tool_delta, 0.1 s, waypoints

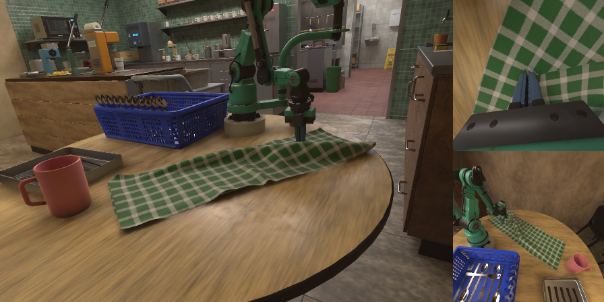R 194 262 722, 7 99 11, 88 -1 -47, 2. Camera 278, -3 36 93, 100 8 0

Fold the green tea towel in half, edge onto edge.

R500500500501500500498
